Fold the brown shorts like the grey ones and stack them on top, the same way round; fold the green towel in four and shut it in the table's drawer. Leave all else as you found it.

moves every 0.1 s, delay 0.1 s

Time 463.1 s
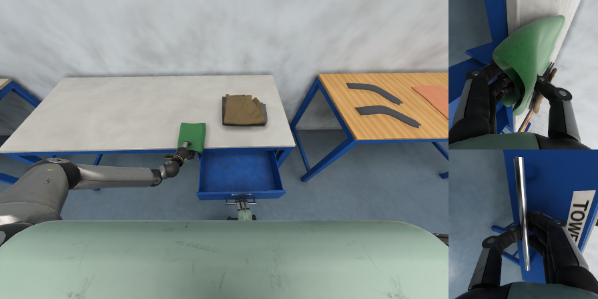C558 R524724301489554583500416554000t500497642i523503644m500508647r477499642e578629252 L451682370518552583500415553017t500518646i523475647m500483647r477479647e387590288 E500558

Lt500472486m500515494
Lt500473485
Li500504499
Lm500515495
hold
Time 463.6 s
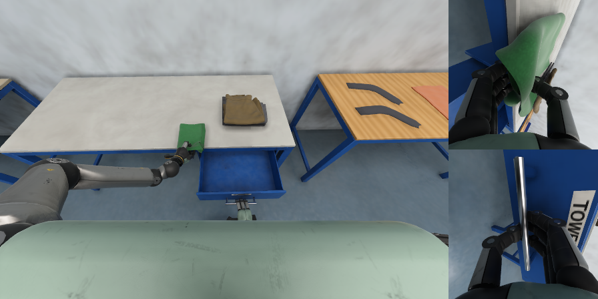C558 R524724301489554583500416554000t500497642i523503644m500508647r477499642e578629252 L451682370518552583500415553009t500508643i523482647m500482647r477482647e387590289 E500558

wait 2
L500497498
L500495497
L500494497500500500500
L500493497499500500500
L500491497
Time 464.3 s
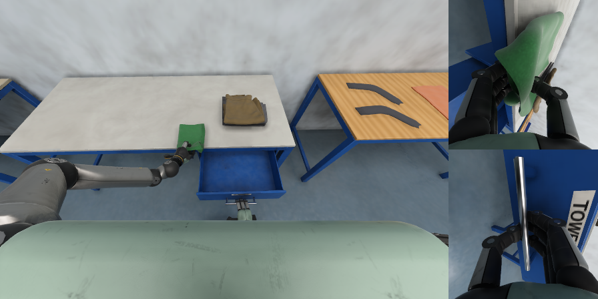C558 R524724301489554583500416554000t500497642i523503644m500508647r477499642e578629252 L451680370517553583500416554008t500508643i523482647m500482647r477481648e386589288 E500558

L500491497499500500500
Rr500496498 L500491497
L500490497499500500500
L501490496
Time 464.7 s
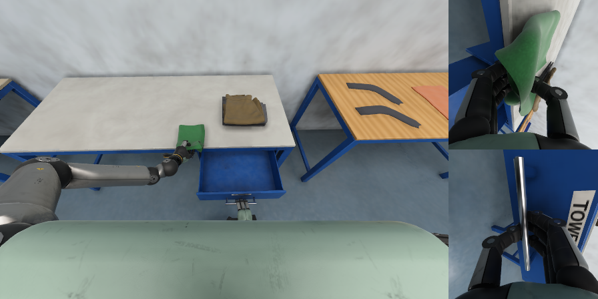C558 R524724301489554583500416554000t500497642i523503644m500508647r477499642e578629252 L451677369517554582500417555008t500508643i523482647m500482647r477481648e383586288 E500558

L500491496
L500492496499500500500
L500492497
L500492498
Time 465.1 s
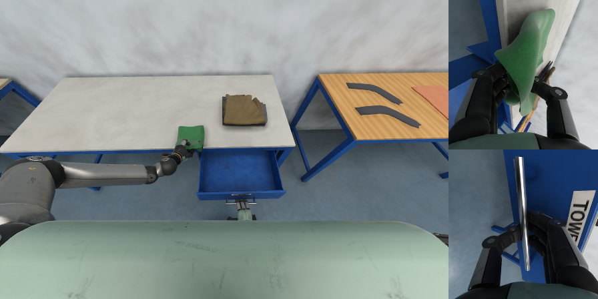C558 R524724301489554583500416554000t500497642i523503644m500508647r477499642e578629252 L451674368518556581500418557008t500508643i523482647m500482648r477481648e381584287 E500558

L500494498500500500500
L500496498
hold
hold
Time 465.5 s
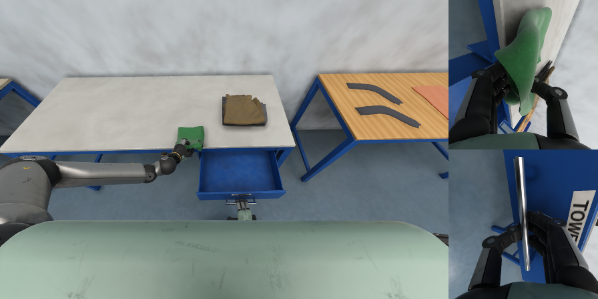C558 R524724301489554583500416554000t500497642i523503644m500508647r477499642e578629252 L451672367517556581500418557008t500508643i523482647m500482648r477481648e380583287 E500558

hold
Ri500492496
L500496499499500500500
L500491500498500500500
L500487500497500500500m500516495
L501485499496500500500
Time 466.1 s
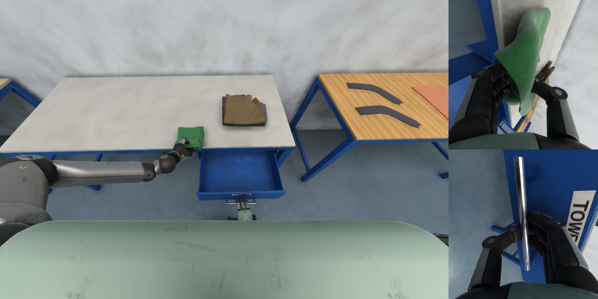C558 R524724301489554583500416554000t500497642i523503644m500508647r477499642e578629252 L451670368518558580500419559008t500508643i523482647m500482648r477481648e379581287 E500558

L500482501496500500500
L501481501495500500500e494483503
L501479501495500500500
L501478502495500500500
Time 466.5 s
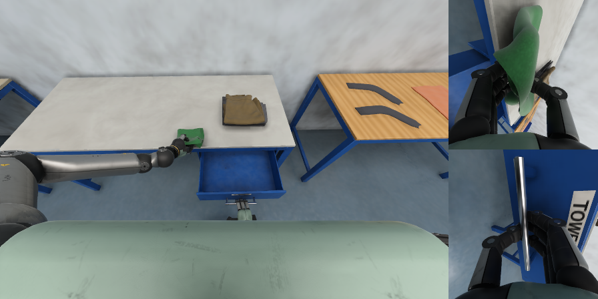C558 R524724301489554583500416554000t500497642i523503644m500508647r477499642e578629251 L451663368517563575500424564008t500507642i523482647m500481648r477481648e376574287 E500558

L501477502494500500500
L502475502493500500500
L502475502493501500500
L502474502493501500500
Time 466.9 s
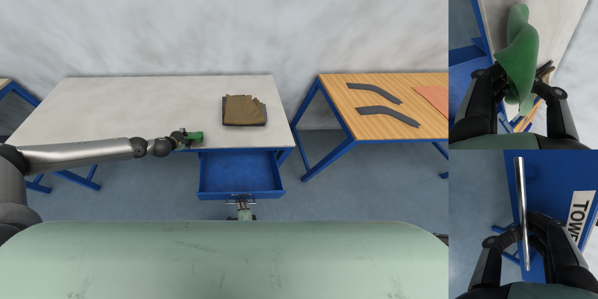C558 R524724301489554583500416554000t500497642i523503644m500508647r477499642e578629251 L452653369518570569500430571008t500507642i523481648m500481648r477480648e374568288 E500558

L502474502493502501500
L503475502494504501500
L503475503494505501500
L503476502493505502500
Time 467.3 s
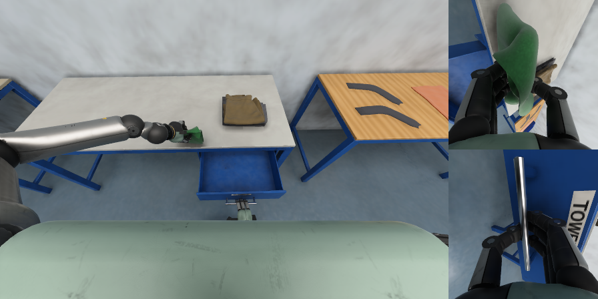C558 R524724301489554583500416554000t500497642i523503644m500509647r477499642e578629251 L453643371520577561505437577008t500506642i523481648m500481648r477480648e374561291 E500558

L504476502494504502500
L505477502494504501500m500517494e508483513
L505478502494504501500
L505479502495504501500m500517494
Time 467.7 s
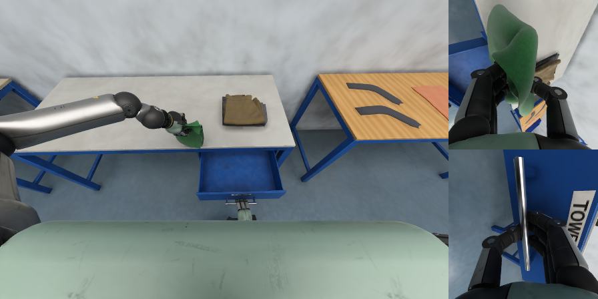C558 R524724301489554583500416554000t500497642i523503644m500509647r477499642e578629251 L454633372522582552511444582008t500506642i523481648m500480648r477480648e377554295 E500558

L505481501495504501500m500517494
L505483501496504501500
L505484502497503501500m500517494
L504486501497502501500
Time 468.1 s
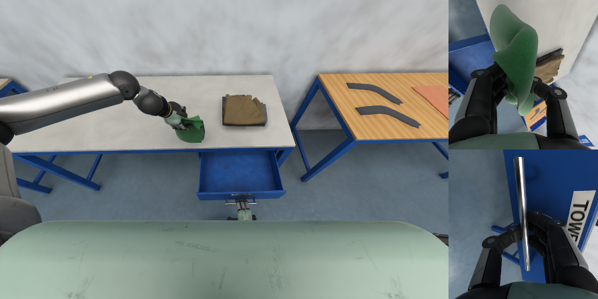C558 R524724300489554583500416554000t500497642i523503644m500509647r477499642e578629251 L457625373524586546516450585008t500505641i523480648m500480648r477479648e380550299 E500558

L503490500497502501500
L501495499
Lm500517494
hold
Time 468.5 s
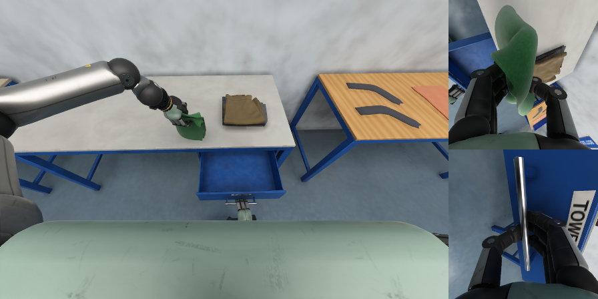C558 R524724300489554583500416554000t500497642i523503644m500509647r477499642e578629251 L457622374524588542518453587008t500505641i523480648m500479648r477479648e381549300 E500558

hold
hold
hold
hold
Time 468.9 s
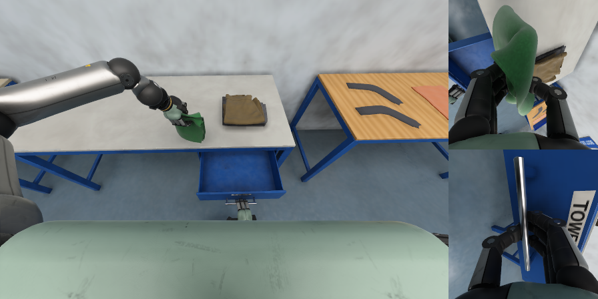C558 R524724300489554583500416554000t500497642i523503644m500509647r477499642e578629251 L457622374524588542518453587008t500505641i523480648m500479648r477479648e381549300 E500558

hold
hold
hold
hold
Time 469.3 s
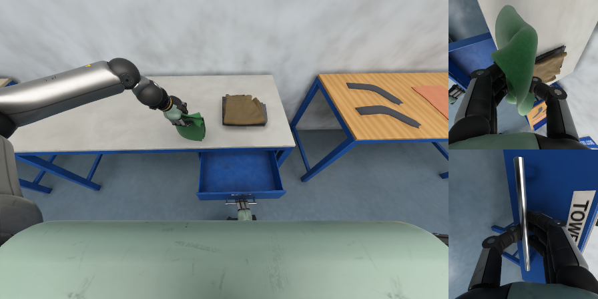C558 R524724300489554583500416554000t500497642i523503644m500509647r477499642e578629251 L457622374524588542518453587008t500505641i523480648m500479648r477479648e381549300 E500558

hold
hold
hold
hold
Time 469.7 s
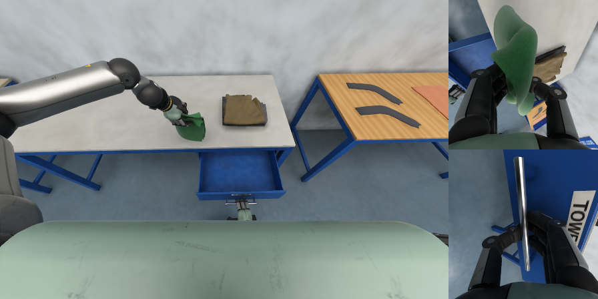C558 R524724300489554583500416554000t500497642i523503644m500509647r477499642e578629251 L457622374524588542518453587008t500505641i523480648m500479648r477479648e381549300 E500558

hold
hold
hold
hold
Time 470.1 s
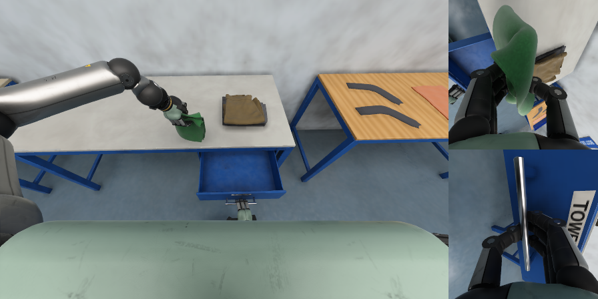C558 R524724300489554583500416554000t500497642i523503644m500509647r477499642e578629251 L457622374524588542518453587008t500505641i523480648m500479648r477479648e381549300 E500558

hold
hold
hold
hold
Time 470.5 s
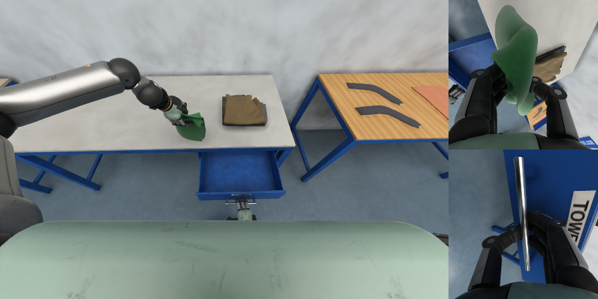C558 R524724300489554583500416554000t500497642i523503644m500509647r477499642e578629251 L457622374524588542518453587008t500505641i523480648m500479648r477479648e381549300 E500558

hold
hold
L501498498
L504498496501502501500
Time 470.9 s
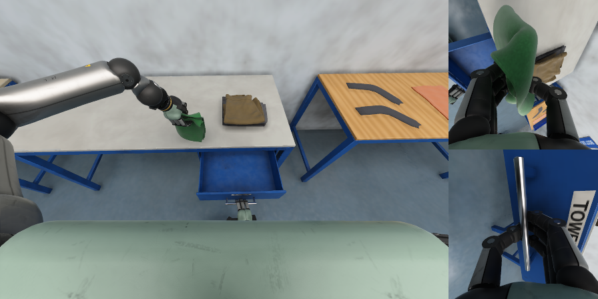C558 R524724300489554583500416554000t500497642i523503644m500509647r477499642e578629251 L457622374524588542518453587008t500505641i523480648m500479648r477479648e381549300 E500558

L508499494501505501500
L511499492500506501500
L511499492500506501500
L512498492501506501500
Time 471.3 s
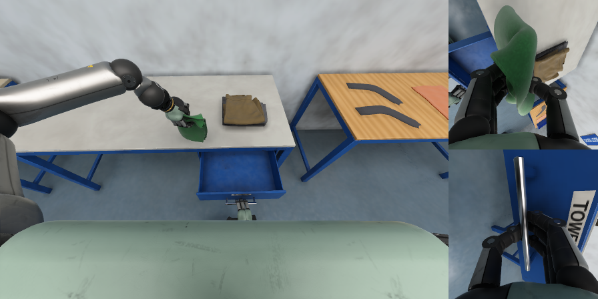C558 R524724300489554583500416554000t500497642i523503644m500509647r477499642e578629251 L461622372525588541525453585008t500505641i523480648m500479648r477479648e382549301 E500558

L513499491501507501500
L514499490500507501500
L515499490500507501500
L516499491501508502500
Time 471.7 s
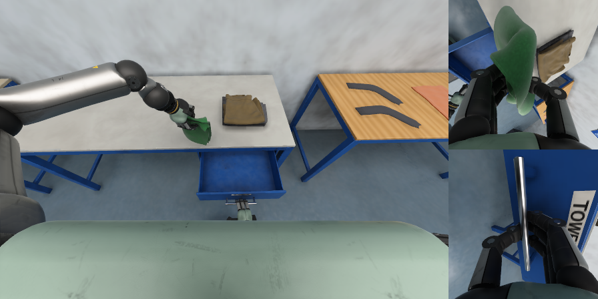C558 R524724300489554583500416554000t500497642i523503644m500509647r477499642e578629251 L467622368528588539534453582008t500504641i523480648m500479648r477479648e384549303 E500558

L516499490501509502500
L517499490500509501500
L518499490500509501500
L519499490501510502500
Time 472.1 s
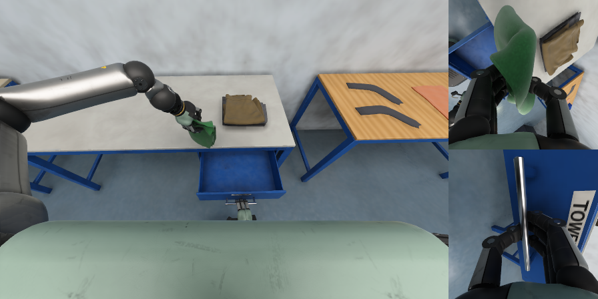C558 R524724300489554583500416554000t500497642i523503644m500509647r477499642e578629251 L474623365531588535545454576008t500504641i523480648m500479648r477479648e387549306 E500558

L520499489501510502500
L520499489500510502500m500517494
L521499489500510502500e512496510
L521500489501511501500
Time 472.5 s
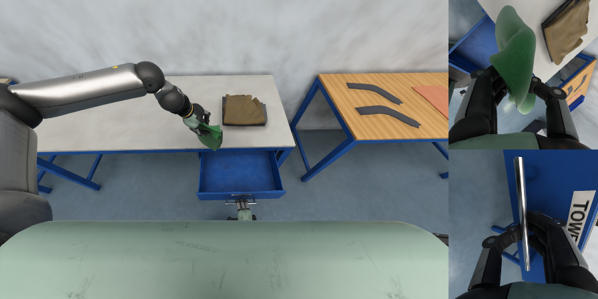C558 R524724300489554583500416554000t500497642i523503644m500509647r477499642e578629251 L483623361533589531557455569007t500504640i523480648m500479648r477479648e393548310 E500558

L522500490501511502500
L522500490501511502500
L524500490501511501500
L525501489501510501500
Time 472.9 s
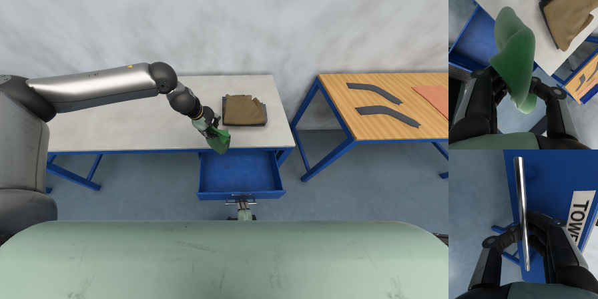C558 R524724300489554583500416554000t500497642i523503644m500509647r477499642e578629251 L493624356536590526569456558007t500503640i523480648m500478648r477479648e399548314 E500558

L526502489501510501500
L528504489502510501500
L528506490502510501500
L529508489502511501500
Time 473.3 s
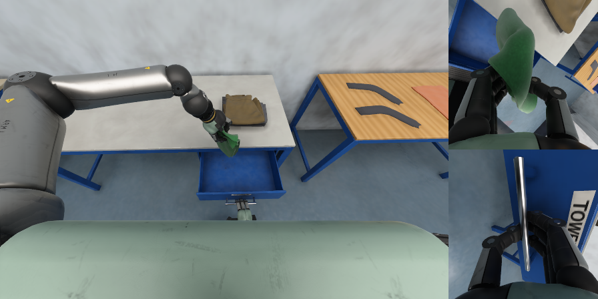C558 R524724300489554583500416554000t500497642i523503644m500509647r477499642e578629251 L505626352538590522577456546007t500503640i523480648m500478648r477479648e408550319 E500558

L529509489502511501500
L529510489502510501500
L528510490502510500500
L527511490502510500500e524505506
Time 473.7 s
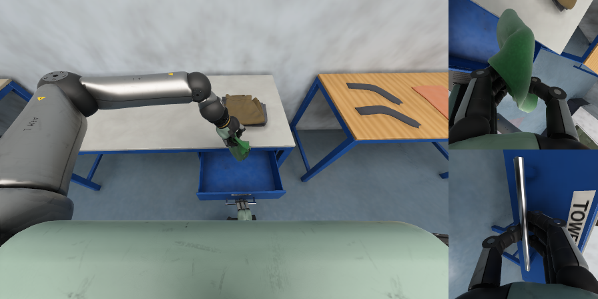C558 R524724300489554583500416555000t500497642i523503644m500509647r477499642e578629251 L518630348540590518584456532007t500503640i523480648m500478648r477479648e419553322 E500558

L526513491501510501500e526503506
L524513492502510501500
L520513494502510501500
L517513494502510501500
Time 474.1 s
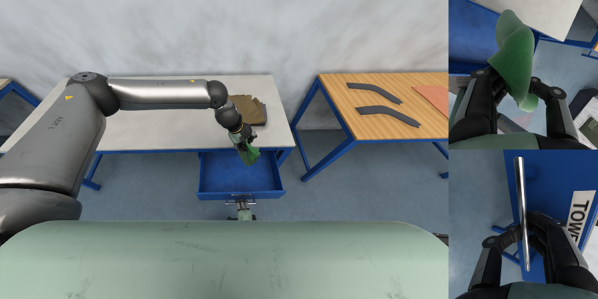C558 R524724300489554583500416555000t500497642i523503644m500509647r477499642e578629251 L529636345541590514588457520007t500503640i523480648m500478649r477479648e427554324 E500558

L515513495502509500500m500517494
Ri500493497 L513514496501507500500
L511514498501505500500
L509515498501503500500
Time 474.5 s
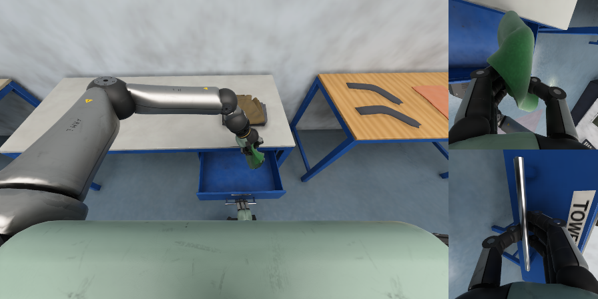C558 R524724300489554583500416554000t500497642i523503644m500509647r477499642e578629251 L537643344542590510590457507007t500503640i523480648m500478649r477479648e436558324 E500558

Rr500495498 L508516498501502500500
L507518498501502500500
L506519498
L506519498501501500500
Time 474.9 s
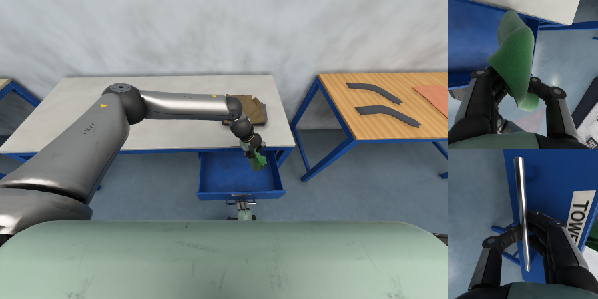C558 R524724300489554583500416554000t500497642i523503644m500509647r477499643e578629251 L541651343542590509590458503007t500503640i523480648m500478649r477479648e441563324 E500558

Rt500523485 L505519497
L504518498501501499500
L503519498501502500500
Ri500492496 L503518498
